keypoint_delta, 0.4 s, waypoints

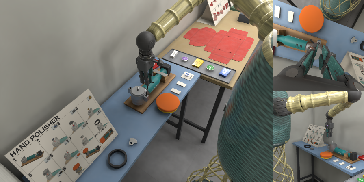R 22 712 795, 0 100 0, -57 0 -82, 16. Base. Camera 929, -3 71 71, 100 4 0

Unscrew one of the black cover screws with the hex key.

R500500500515501476484501525 B500500500
